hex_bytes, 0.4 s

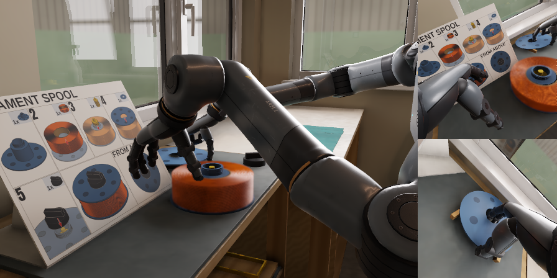R -40 331 1164, 0 100 0, -98 0 22, 69, tips 18 6 124, 28 91 125, 6 92 125, -13 41 59. L -73 229 715, 17 95 26, 84 0 -54, 96, tips 17 13 122, 29 -106 123, 6 -107 125, -18 -107 121. Camera 361, 0 23 97, 100 1 0

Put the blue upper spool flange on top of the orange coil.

7F38037D88008008007118008008008008008008008008007FF80A7EE801800800800800800000800800800800800800800800800800800800
